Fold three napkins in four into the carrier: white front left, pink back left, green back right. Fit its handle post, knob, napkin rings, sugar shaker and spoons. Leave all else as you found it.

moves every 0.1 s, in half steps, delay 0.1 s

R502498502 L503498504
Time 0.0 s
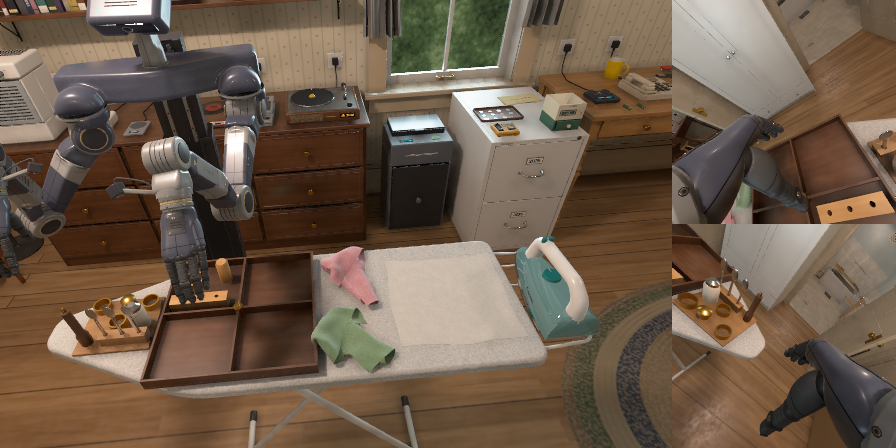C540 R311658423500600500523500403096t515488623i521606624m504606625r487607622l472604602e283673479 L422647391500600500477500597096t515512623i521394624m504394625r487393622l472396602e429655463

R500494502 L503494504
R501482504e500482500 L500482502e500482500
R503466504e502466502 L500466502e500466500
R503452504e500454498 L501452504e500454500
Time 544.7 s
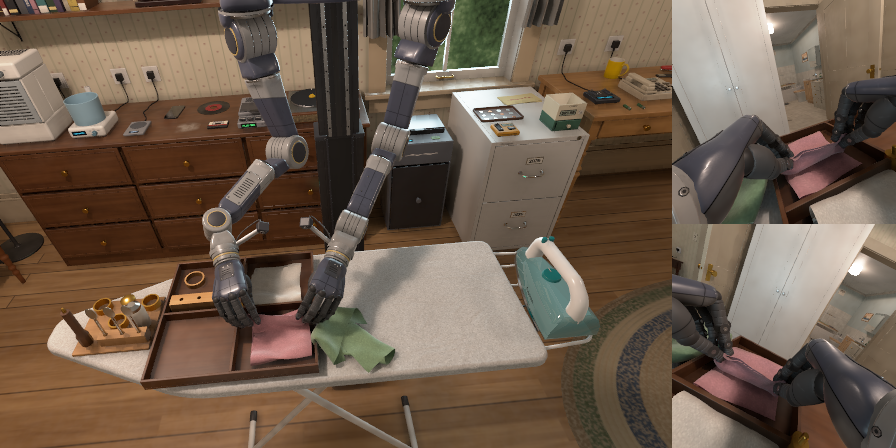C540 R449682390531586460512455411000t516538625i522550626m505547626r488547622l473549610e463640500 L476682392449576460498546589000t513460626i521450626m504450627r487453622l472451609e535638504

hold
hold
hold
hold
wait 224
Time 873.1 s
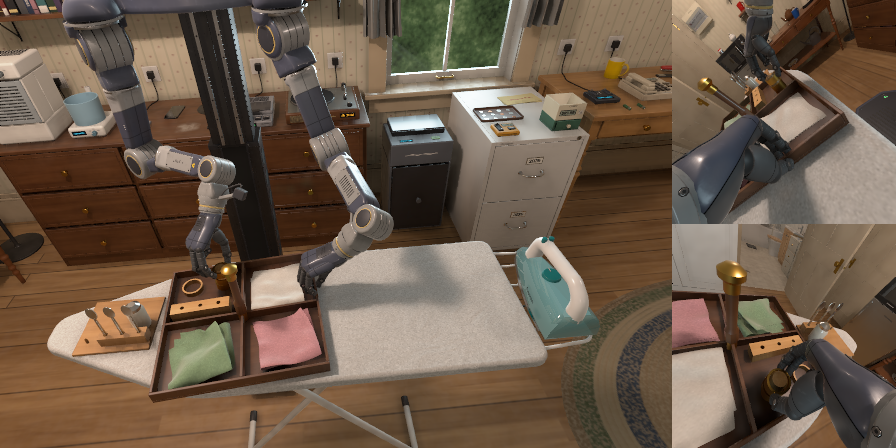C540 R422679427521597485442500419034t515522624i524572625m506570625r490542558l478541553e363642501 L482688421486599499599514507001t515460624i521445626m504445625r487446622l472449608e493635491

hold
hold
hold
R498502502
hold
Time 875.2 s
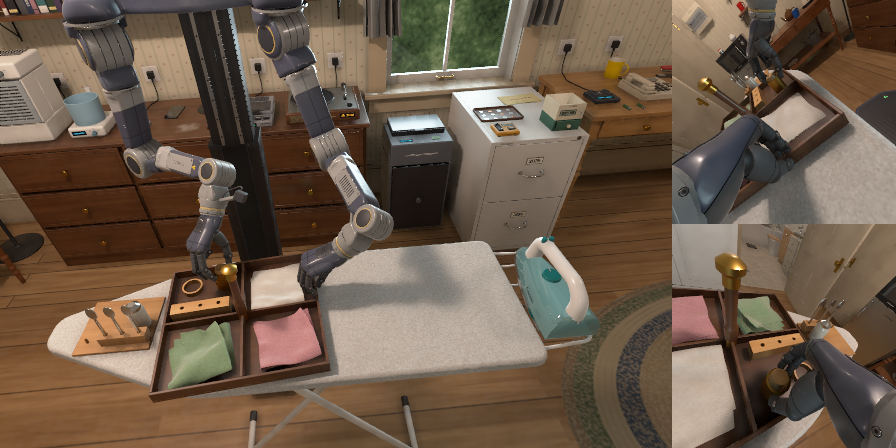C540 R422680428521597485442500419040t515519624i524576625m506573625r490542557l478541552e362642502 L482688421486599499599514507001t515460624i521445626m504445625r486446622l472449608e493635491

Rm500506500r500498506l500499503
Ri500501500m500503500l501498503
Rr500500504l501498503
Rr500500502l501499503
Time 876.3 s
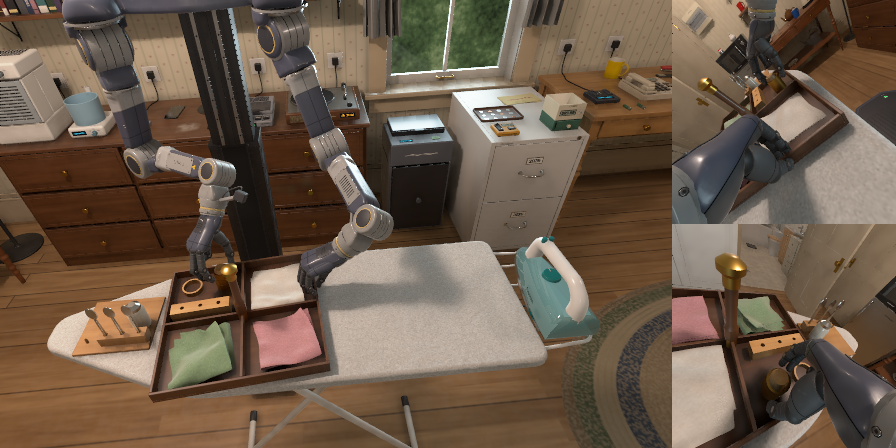C540 R422680428521597485442500419054t515512624i524581625m506581625r490541566l478539559e362642502 L482688421486599499599514507001t515460624i521445626m504445625r486446622l472449608e493635491

R495452497
R491446494500502500500
R482460489500510502500
R473478487502520502500
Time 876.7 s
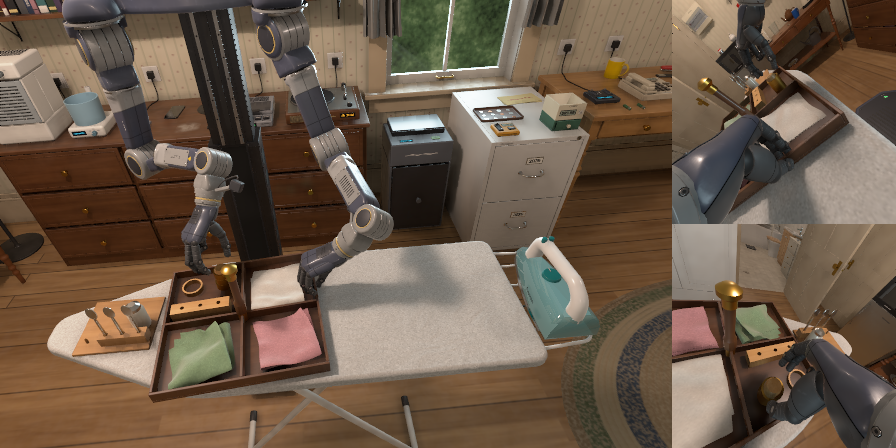C540 R421671426521597485441500419054t515512624i524581625m506581625r490541566l478539559e364642500 L482688421486599499599514507001t515460624i521445626m504445625r486446622l472449608e493635491

R462486485502524502500
R454490485503524504500
R446492482503524504500
R439492479502526502500
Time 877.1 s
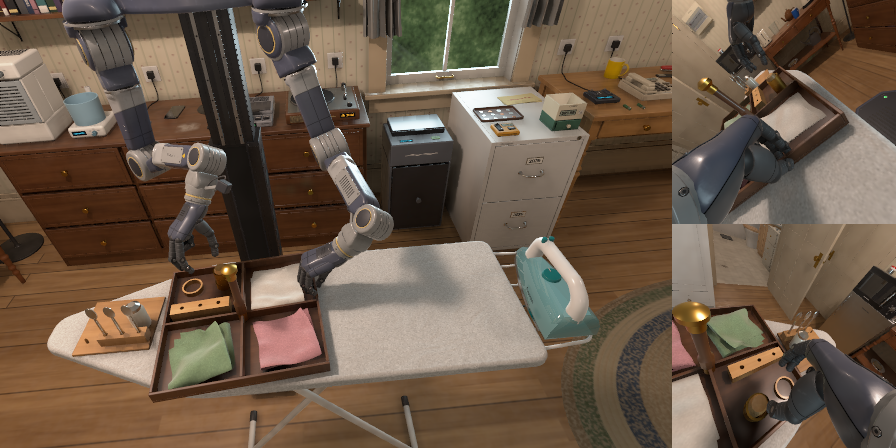C540 R414668423517597483429500430054t515512624i524581625m506581625r490541566l478539559e366642498 L482688421486599499599514507001t515460624i521445626m504445625r486446622l472449608e493635491

R437492480502526502500
R439494481503524504500
R441496481503524504500
R445498478502524502500
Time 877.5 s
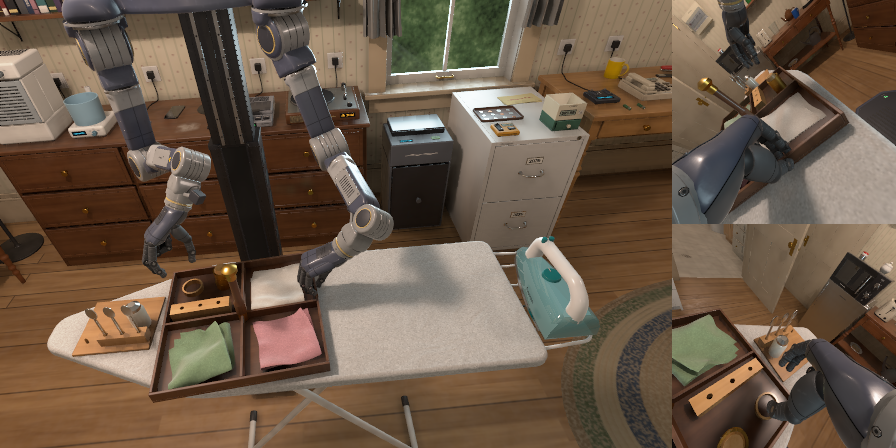C540 R400666418512598483417500445054t515512624i524581625m506581625r490541566l478539559e366642497 L482688421486599499599514507001t515460624i521445626m504445625r486446622l472449608e493635491

R448498474502524502500
R453500469504524501500
R458504461504524501500
R459506457504524501500
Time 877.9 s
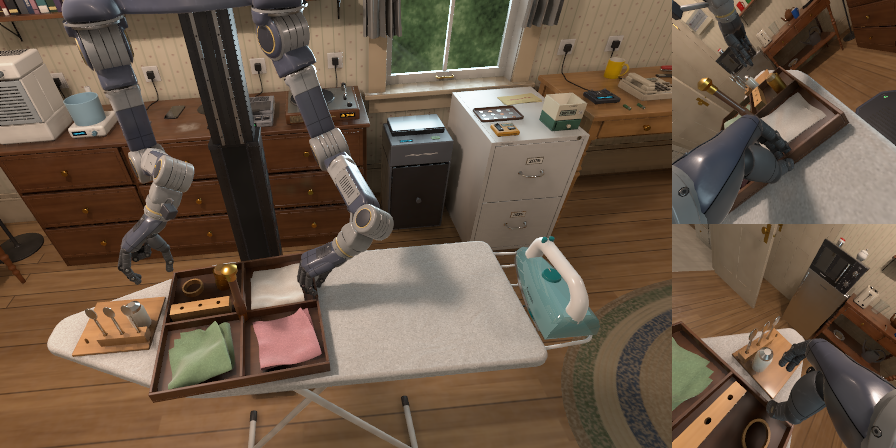C540 R389666412508598484408501461054t515512624i524581625m506581625r490541566l478539559e369641493 L482688421486599499599514507001t515460624i521445626m504445625r486446622l472449608e493635491

R465508458503524504500
R472512461502524502500
R481524467502518502500 Lt501481492r501501500
R489534474502510500500
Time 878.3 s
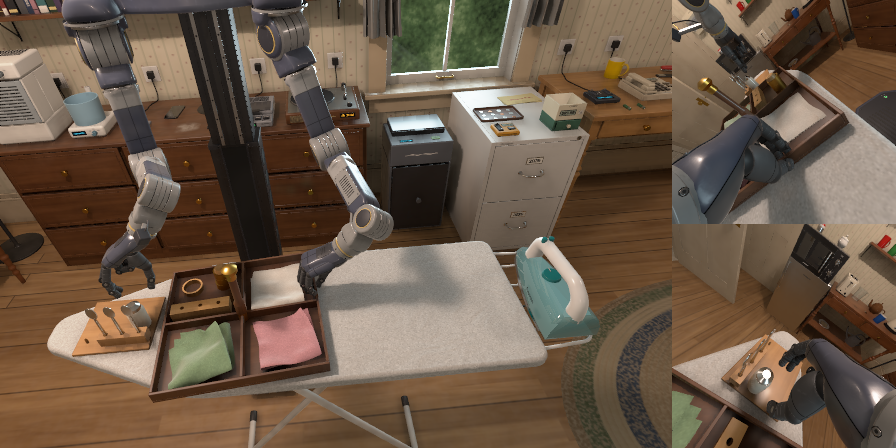C540 R382668402503599486402500479054t515512624i524581625m506581625r490541566l478539559e373639483 L482688421486599499599514507001t515460624i521445626m504445625r486446622l472449608e493635491

R495538483500504500500
R498536490
R499522496
hold
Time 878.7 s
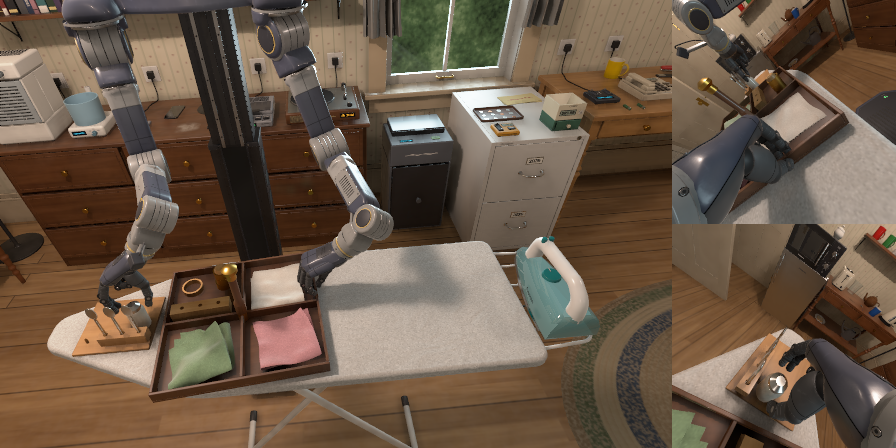C540 R380676397502599486401500484054t515512624i524581625m506581625r490541566l478539559e374638480 L482688421486599499599514507001t515460624i521445626m504445625r487446622l472449608e493635491

hold
hold
R500504502 Lr500502499
R500508500
R502510500
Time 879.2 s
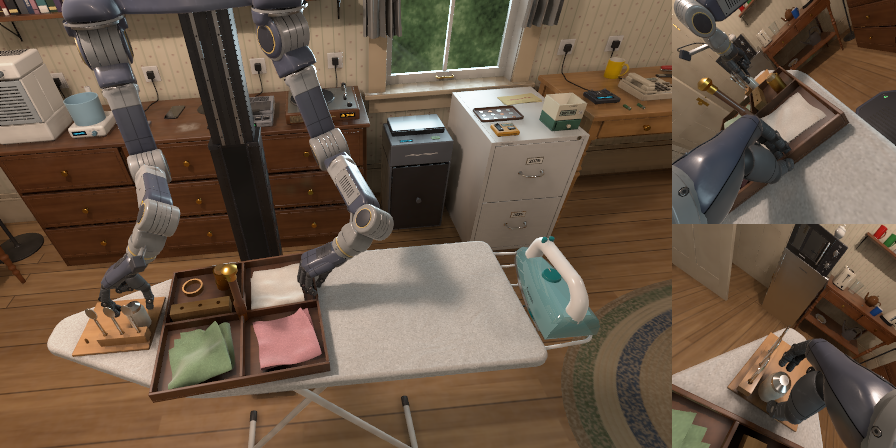C540 R380678397502599486401500484054t515512624i524581625m506581625r490541566l478539559e374638480 L482688421486599499599514507001t515460624i521445626m504445625r487446622l472449608e493635491

R500510500
R500510500
R500510500
hold
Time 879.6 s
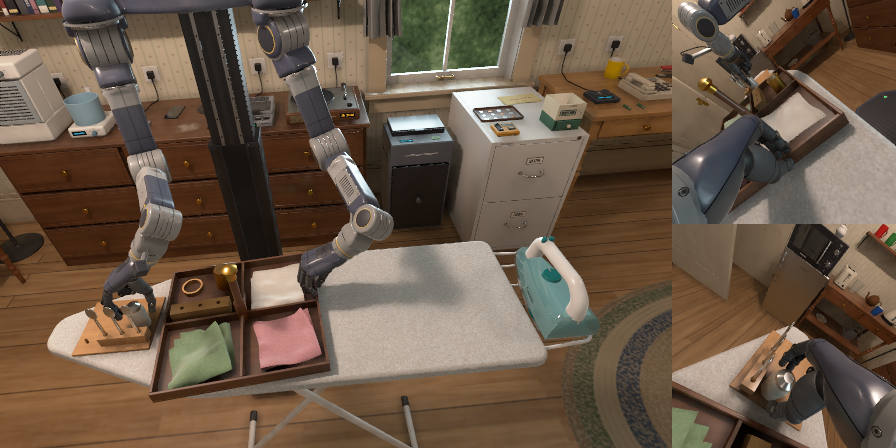C540 R381680397502599486401500484054t515512624i524581625m506581625r490541566l478539559e374638480 L482688421486599499599514507001t515460624i521445626m504445625r487446622l472449608e493635491

hold
hold
R498500502t500509500i500491500m500492500
Rt500512500i500488500m500488500
Rt500503500i499499500m500499500
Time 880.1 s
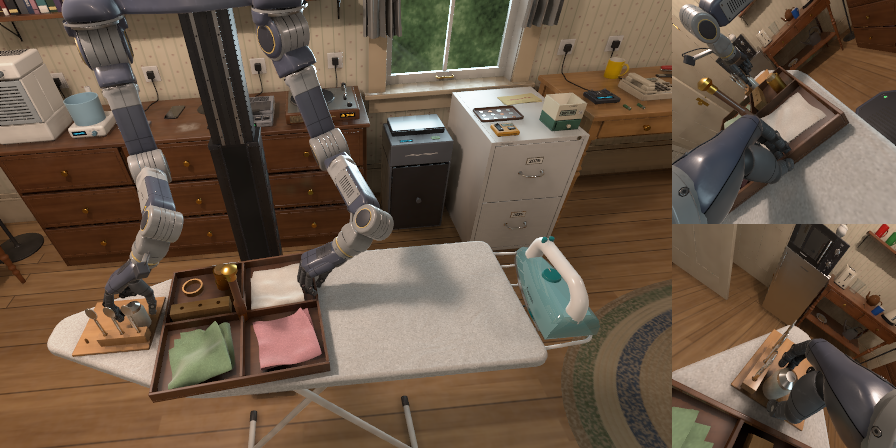C540 R381681396502599486401500484047t515516625i524577625m506578625r490541566l478539559e374637480 L482688421486599499599514507001t515460624i521445626m504445625r487446622l472449608e493635491

Rt500511498i499496499m500496499r500500498l501501499
Rt501518495i499493498m499493497r500500497l501501497
Rt502527493i499485497m499486496
Rt502524493m499486496r500500497
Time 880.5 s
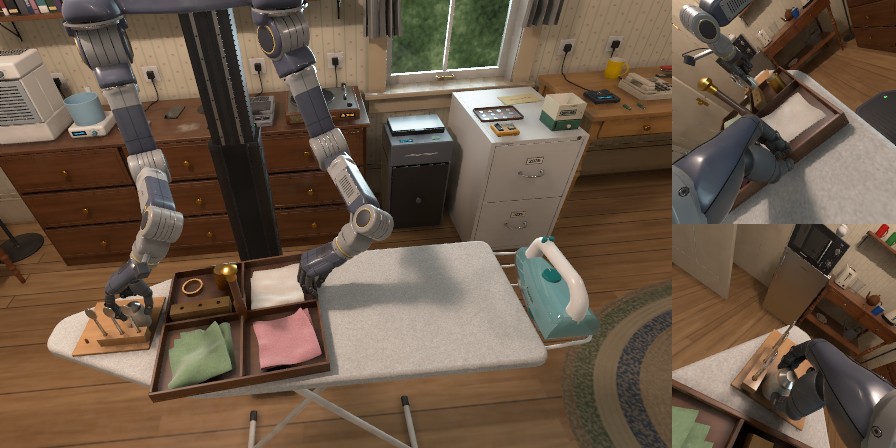C540 R381681396502599486401500484033t516525623i524572625m506574625r490541564l479539557e374638480 L482688421486599499599514507001t515460624i521445626m504445625r487446622l472449608e493635491

R498498502t502524493i499487497m500486496r500500497l501500498
Rt502525492m500486496l501500498
Rt502524493r500500497l500500498
Rt501522494i498489498m500488497l500500498
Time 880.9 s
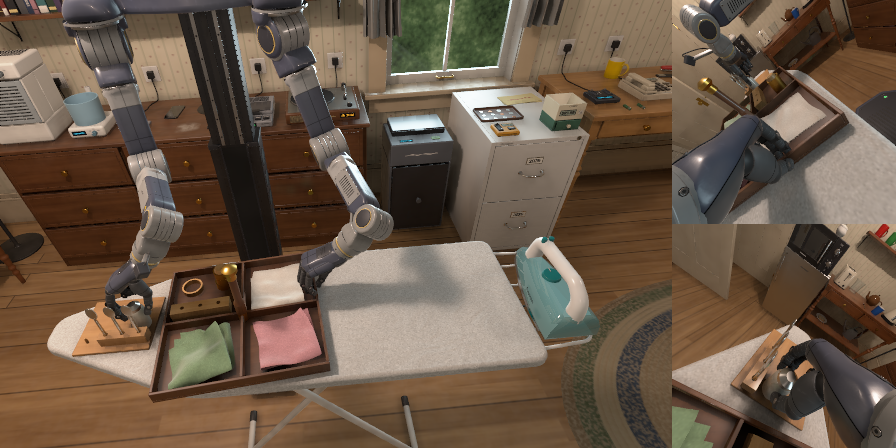C540 R381681396502599486401500484032t516524624i524571625m506572625r490541561l479540555e374638480 L482688421486599499599514507001t515460624i521445626m504445625r487446622l472449608e493635491

Rt501520494i498490498m500489497r500500497l500500498
Rt501519495i499492498m500490497l500501498
Rt501517496i499492499m500491498r500501497
Rt501515497i499493499m500492498l500501499
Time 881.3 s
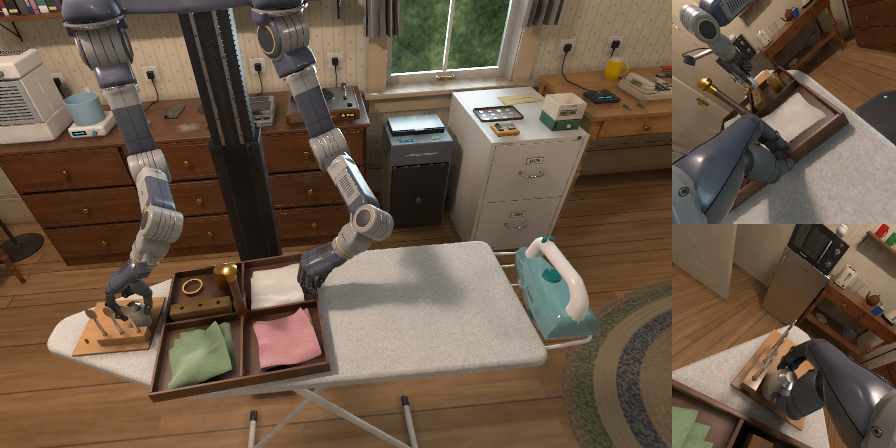C540 R381681396502599486401500484032t515524624i524571625m506572625r490540558l479540552e374638480 L482688421486599499599514507001t515460624i521445626m504445625r487446622l472449608e493635491

Rl500501499
Rt501514497i499494499r499501499
Rt500512497i499495499m500493498l500501499
Rt500511497m500494498r500502499
R498490502t500510498
R499474504t500511498
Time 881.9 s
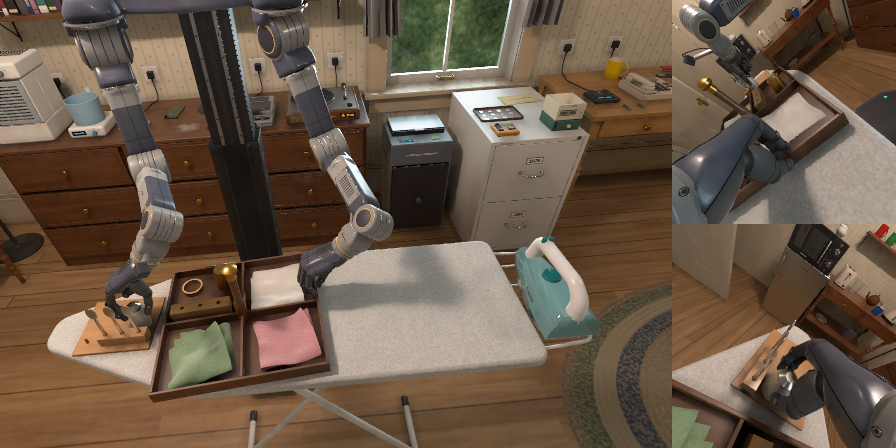C540 R381681396502599486401500484033t515523624i523571625m506572625r490542556l478542551e374638480 L482688421486599499599514507001t515460624i521445626m504445625r487446622l472449608e493635491

R502462512500498500500t501513497m500493498
R509456525500494500500t501514497i499494499
R520460539500490500500t501516497i499493499m500491498
R532470551500486500500
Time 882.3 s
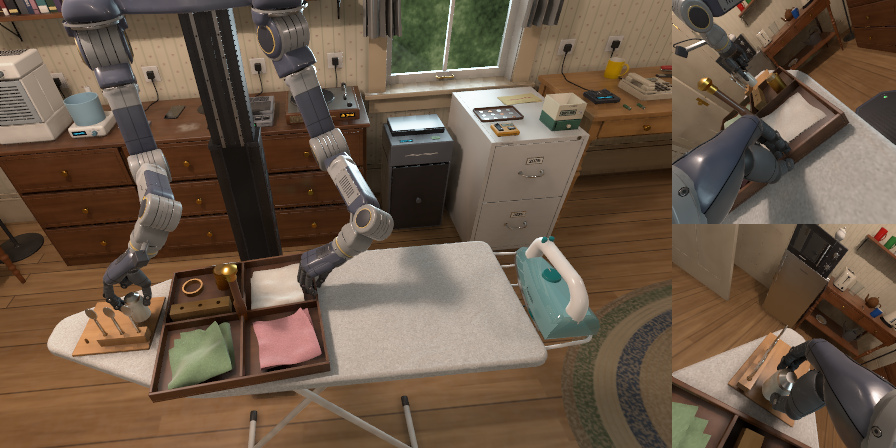C540 R382674399502599486402500482033t515523624i523571625m506572625r490543556l478542551e374638481 L482688421486599499599514507001t515460624i521445626m504445625r487446622l472449608e493635491

R542484557500482500500
R548494558500478500500t501513497m501492498
R552498557500476500500t500511497i500494498m501493498
R551500553500474500500t500510498i500495499m501494498
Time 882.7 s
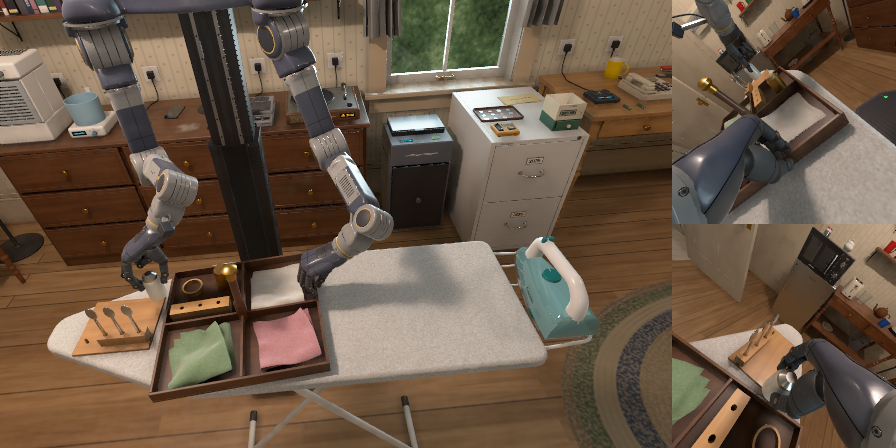C540 R391670411504599486405500468033t515523625i523571626m506572626r490543556l478542551e371640489 L482688421486599499599514507001t515460624i521445626m504445625r487446622l472449608e493635491

R544504546500476500500t500509498i499496499m500495498
R534512536502482500500t501510498m500494498
R523522526502490498500t501511497
R513532516500496498500t501512497i499495499
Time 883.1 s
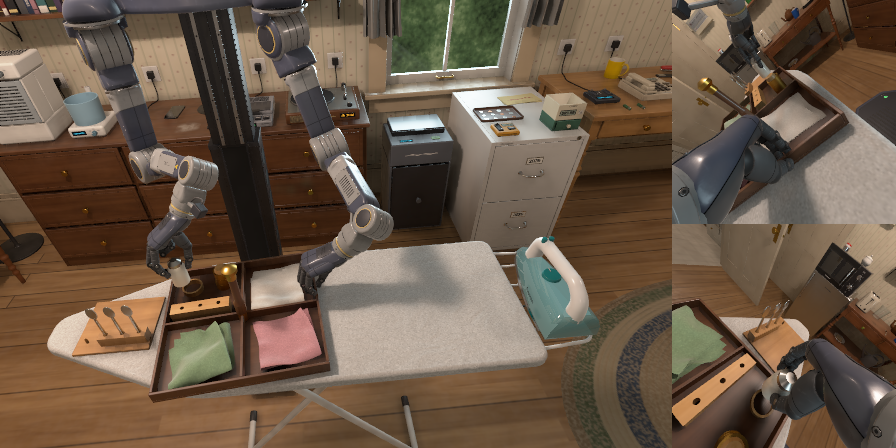C540 R401671421506599488412499453034t515523624i523571625m507572625r490543556l478542551e369641494 L482688421486599499599514507001t515460624i520445626m504445625r487446622l472449608e493635491

R504528509t501513497m500493498
R499514504t501515497i499493499m500492498
R498502502t501516497m500491498
hold
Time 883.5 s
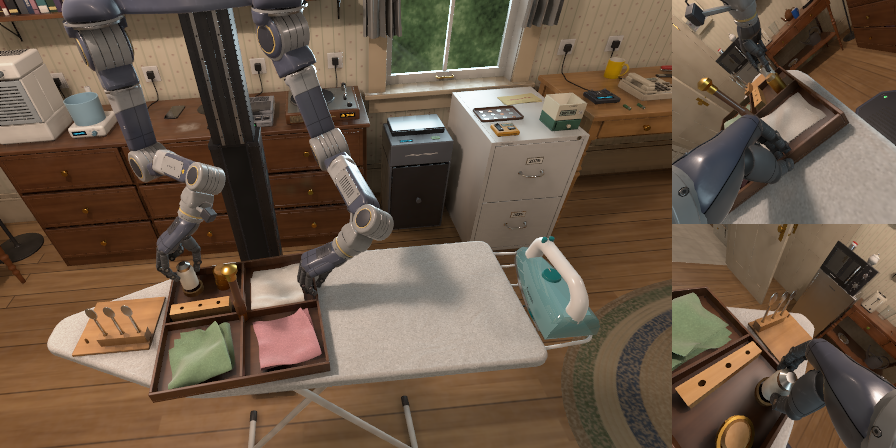C540 R403677423507599488413500451033t515523624i523571625m507572625r490543556l478542551e367642496 L482688421486599499599514507001t515460624i521445626m504445625r487446622l472449608e493635491

Ri499493498
Rt501513497i499494498m500492497
Rt501511498i499495499m500493498
Rt501510498i499496499m500494498
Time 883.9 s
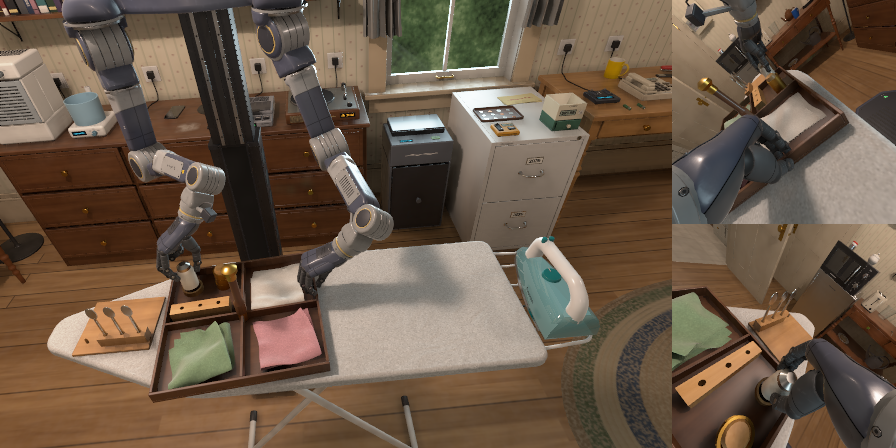C540 R403677423507599488413500451033t515523624i523570625m507572626r490543556l478542551e368642496 L482688421486599499599514507001t515460624i521445626m504445625r487446622l472449608e493635491

R500500500
R502502500
R502504500t501511497
R500504500
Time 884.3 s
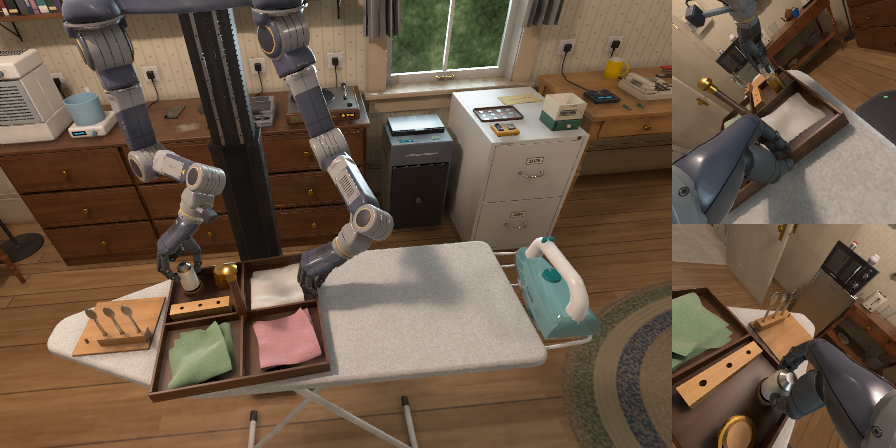C540 R404677423507599488413500451034t515523624i523571625m507572625r490543556l478542551e368641496 L482688421486599499599514507001t515460624i521445626m504445625r487446622l472449608e493635491

R498504502t501512497i500495499
R498506502t501515497i499493499m500492498
Rt501517496i499492498m500491497
R498502502
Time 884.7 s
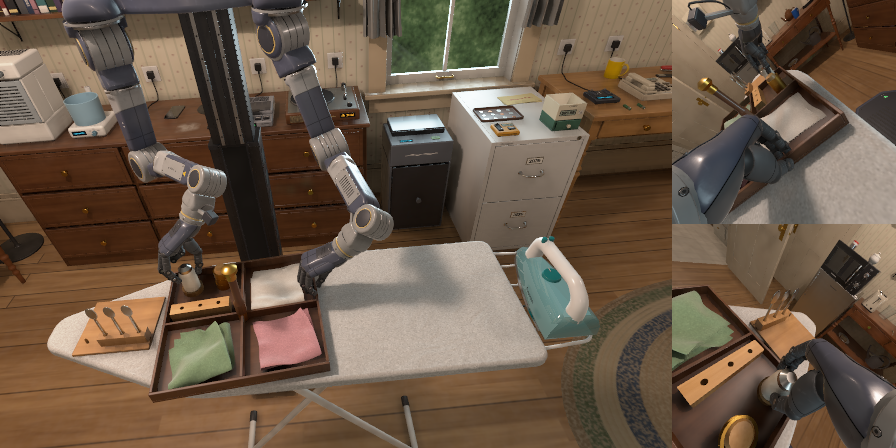C540 R404678422507599488413500451033t516523624i524571625m507572625r490543556l478542551e368641496 L482688421486599499599514507001t515460624i520445626m504445625r487446622l472449608e493635491

hold
Rt501516497i499493499
hold
hold
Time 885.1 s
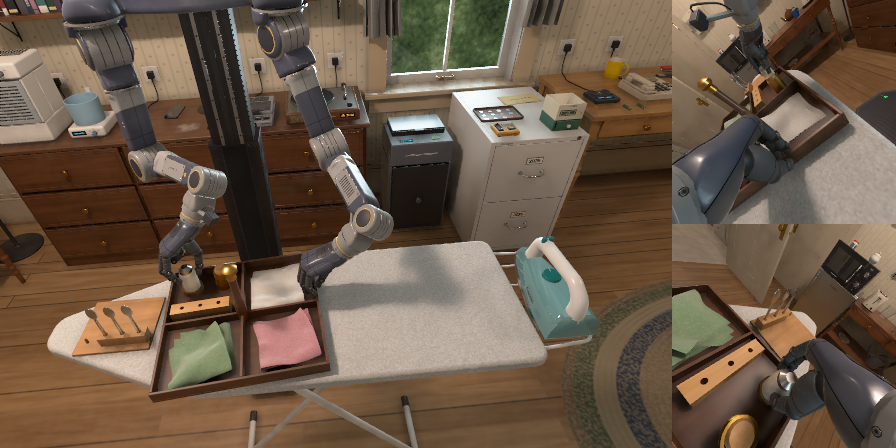C540 R404679423507599488413500451033t516523624i523570625m507572625r490543556l478542551e368641496 L482688421486599499599514507001t515460624i520445626m504445625r487446622l472449608e493635491

Rt501515497m500492498
Rt501513497i499494499m500493498
Rt500511498i499495499m500494499
R498502500t500510498i499496499
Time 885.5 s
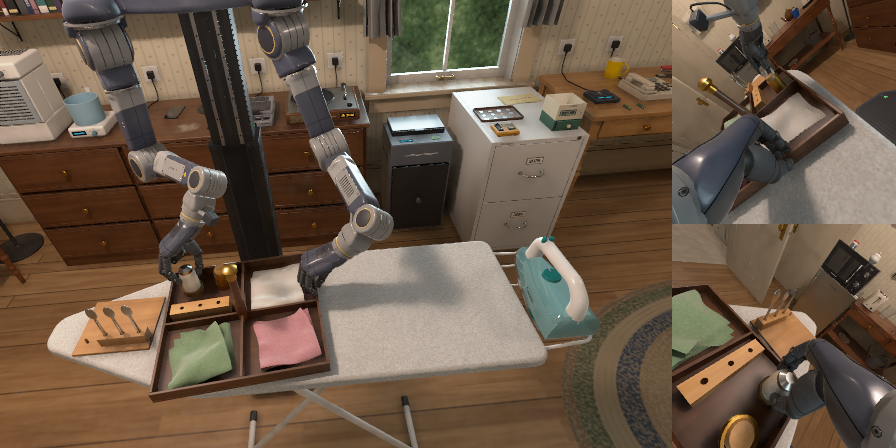C540 R404679423507599488413500451033t516523624i524570625m507572625r490543556l478542551e368641496 L482688421486599499599514507001t515460624i521445626m504445625r487446622l472449608e493635491

R498504500t500509498m500495498
R498506502
R498508502t500508498i500497499m500495498
R498508502t501511498i500496499
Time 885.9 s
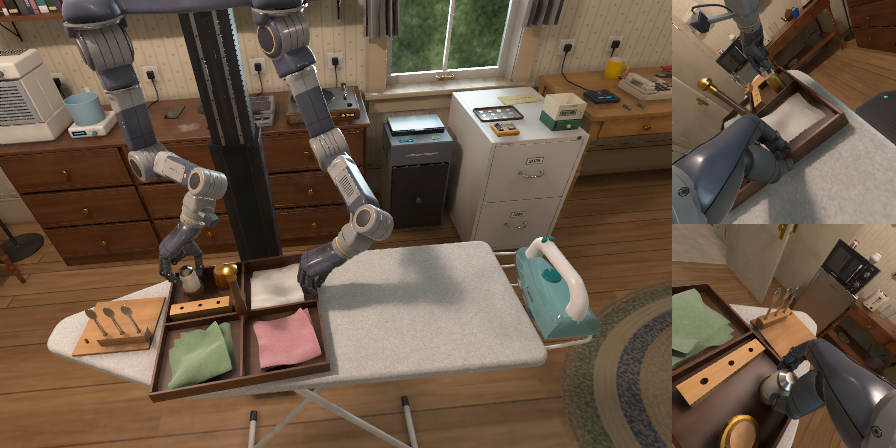C540 R404680422507599488413500451034t515522624i523570625m507572625r490543556l478542551e368641496 L482688421486599499599514507001t515460624i521445626m504445625r487446622l472449608e493635491

R498506502t501514497i499495499m500493498
R498504502t501516496i499494499m500492498
R498502502i499493499
hold
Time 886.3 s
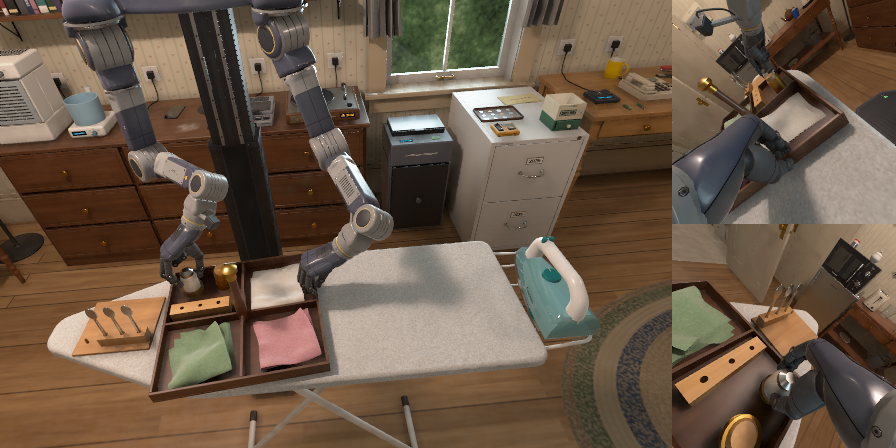C540 R404681422507599488413500451033t516523624i524571625m507572625r490543556l478542551e368642496 L482688421486599499599514507001t515460624i521445626m504445625r487446622l472449608e493635491

hold
Rt501514497
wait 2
Rt500507499i499497499m500496499
Rt500501500i500501500m500500501
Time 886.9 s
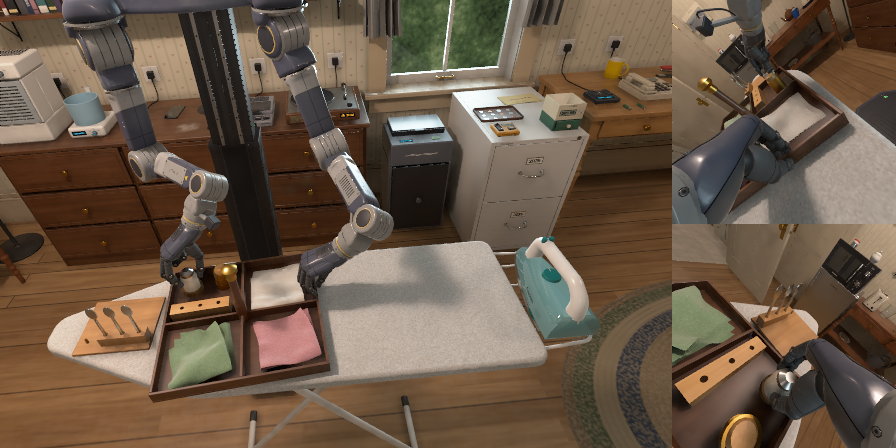C540 R404682422507599488413500451033t516523624i524570625m507572625r490543556l478542551e367642496 L482688421486599499599514507001t515460624i521445626m504445625r487446622l472449608e493635491

R498498502t500499500i500502500m500502500
Rt500498500i500503500m500503500
Rt500497500i500504500m500504499
Rt500494500i500506500m500505500r500499502l500499501
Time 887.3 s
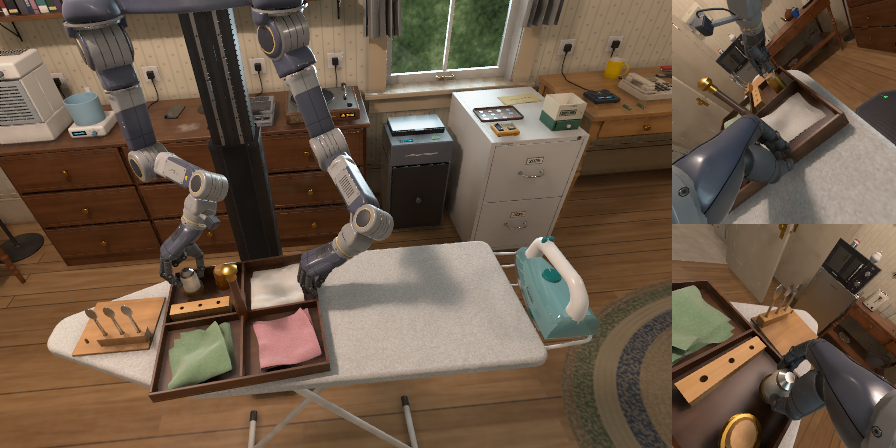C540 R404681423507599488413500451038t516521624i524573625m507575625r490543556l478542551e367642496 L482688421486599499599514507001t515460624i521445626m504445625r487446622l472449608e493635491

Rm500503500r500496503l501497503
Rr500499505l500499504
R498496500r500499504l500499503
R498484500t499499500r499501505l501500506
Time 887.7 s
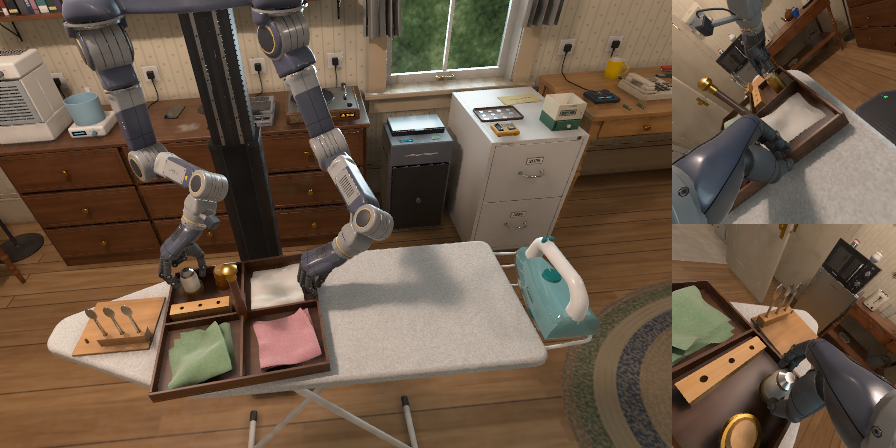C540 R404681423507599488413500451048t516516624i524578625m507578625r490541560l478540554e367642496 L482688421486599499599514507001t515460624i520445626m504445625r487446622l472449608e493635491

R498468500500498500500r500499505
R496450501502494502500
R492438500505488503500r500500502
R487442494505482503500r500500501
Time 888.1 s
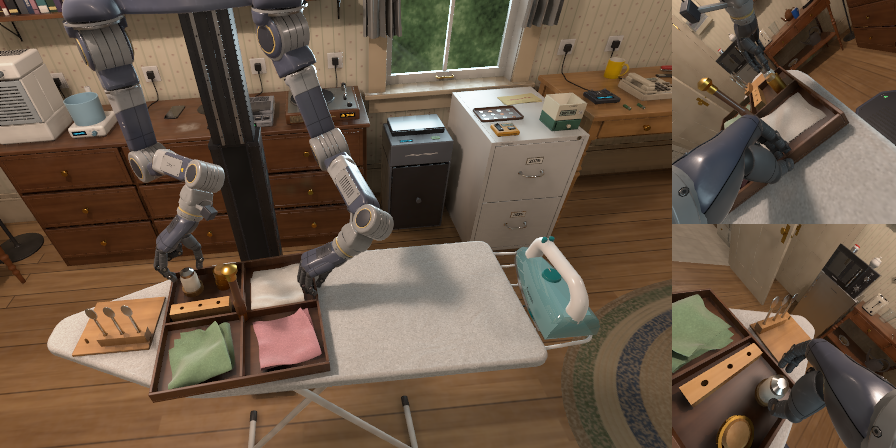C540 R404673422507599489414500448048t515515624i524578625m507578625r490540565l479539559e368641495 L482688421486599499599514507001t515460624i521445626m504445625r487446622l472449608e493635491

R482452491505478505500
R477462486503476505500
R473468479503474504500
R466472474503474504500
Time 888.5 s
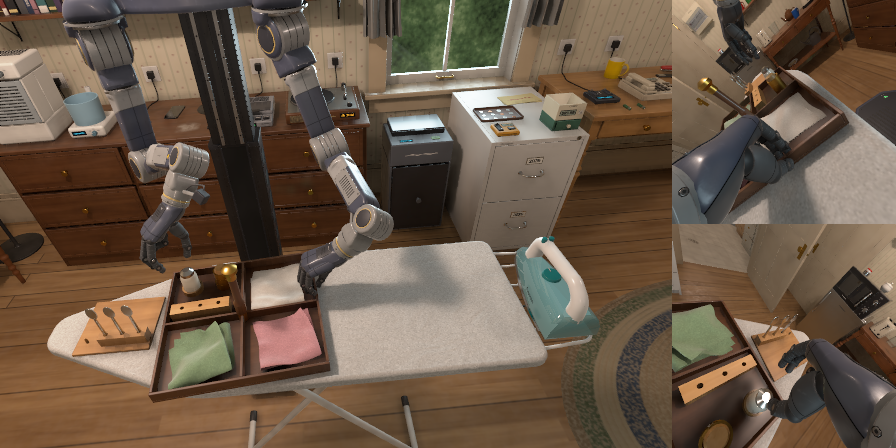C540 R400663420505600493425499434048t515515624i524578625m507578625r490540566l479540559e368641495 L482688421486599499599514507001t515460624i521445626m504445625r487446622l472449608e493635491

R464474472503474504500
R464478471503474504500
R461480467503474504500
R460482465503474504500
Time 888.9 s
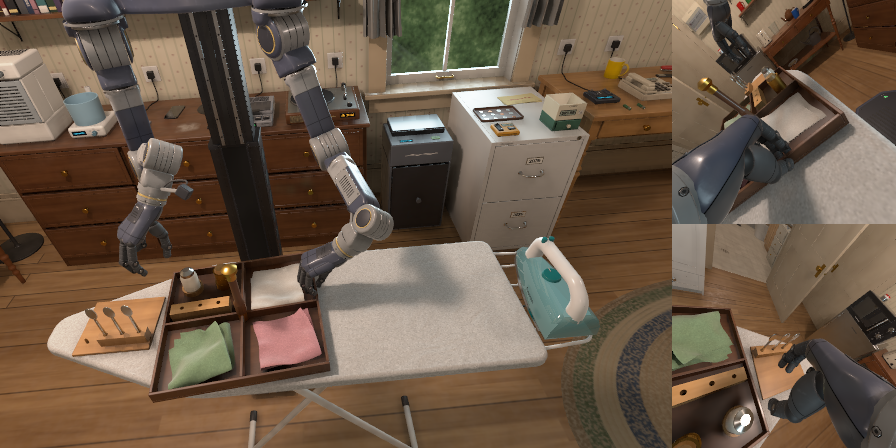C540 R392658413503600497439500420048t515515624i524578625m507578625r490540566l479540559e367641495 L482688421486599499599514507001t515460624i520445626m504445625r487446622l472449608e493635491

R460486465501476504500
R463490469501476504500
R464492471503474504500
R466494470500474502500
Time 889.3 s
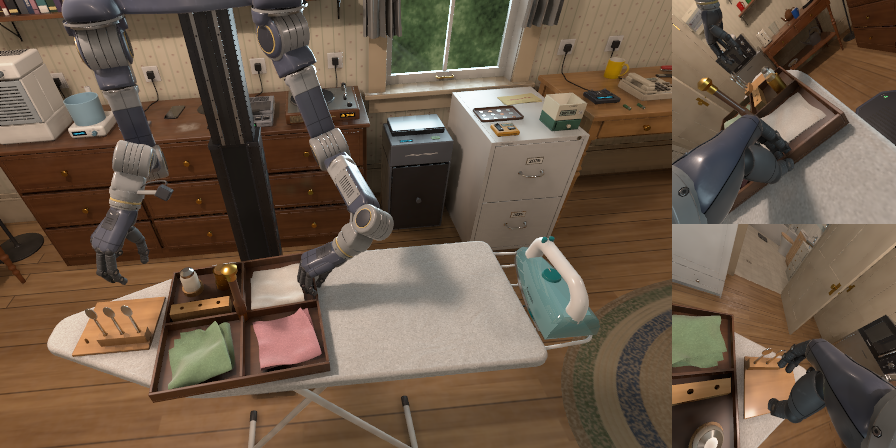C540 R384655405500600500456500410048t515515624i524578625m507578625r490540566l479540559e367641493 L482688421486599499599514507001t515460624i520445626m504445625r487446622l472449608e493635491

R467498470500474500500
R468498472500474500500
R468498472500474500500
R470498471498474500500
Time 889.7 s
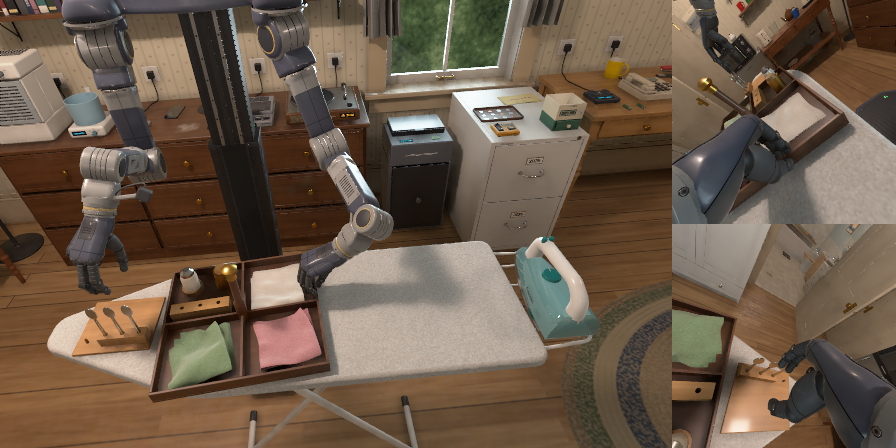C540 R377655398500600500475500403048t515515624i524578625m507578625r490540566l479540559e367641490 L482688421486599499599514507001t515460624i520445626m504445625r487446622l472449608e493635491

R469496469498474500500
R470498471500474498500
R470498473500474498500
R473500477498476500500
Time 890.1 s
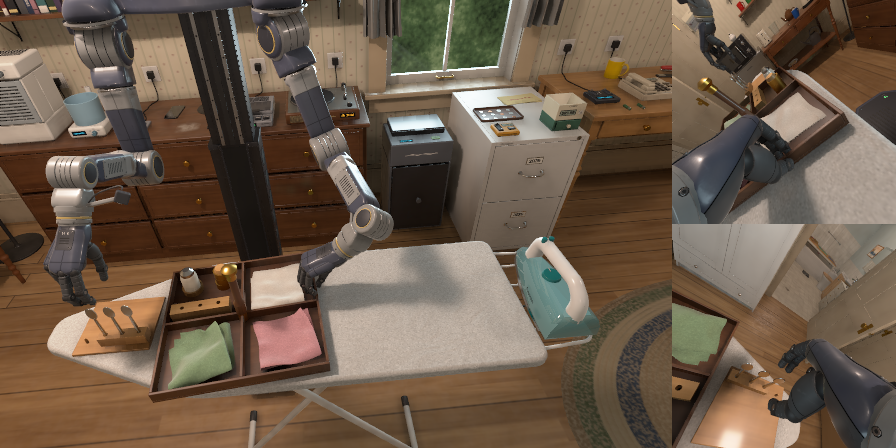C540 R371654391500600500495500400048t515515624i524578625m507578625r490540566l479540559e366640486 L482688421486599499599514507001t515460624i520445626m504445625r487446622l472449608e493635491

R476504480498478500500
R483518485500488500500
R488528492
R493520497500500500500
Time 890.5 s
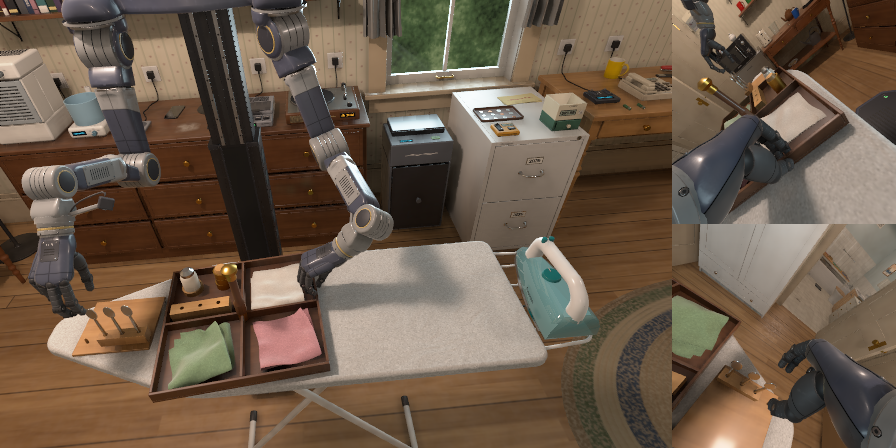C540 R366657386500600500508500400048t515515624i524578625m507578625r490540566l479540559e365639482 L482688421486599499599514507001t515461624i520445626m504445625r487446622l472449608e493635491

hold
hold
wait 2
R498504502t500505500i500496500m499496500
R498510502t500512500i500488500m499488500
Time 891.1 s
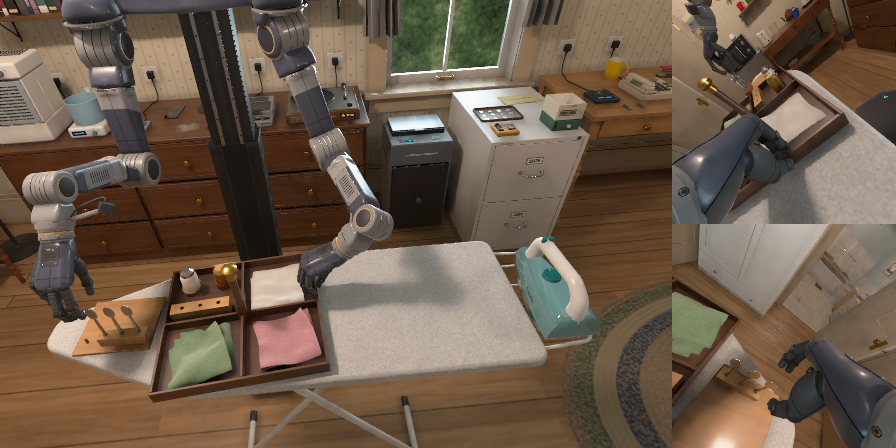C540 R366659386500600500508500400048t515515624i524578625m507578625r490540566l479540559e364639482 L482688421486599499599514507001t515461624i520445626m504445625r487446622l472449608e493635491

R498516502t500512500i500488500m500488500
R500520502t500504499i499498499m500498499
R500522502t501513497i499494498m500495498r500500498l500500499
R500520502t500500499i500499500m500499500r500500501l500499500
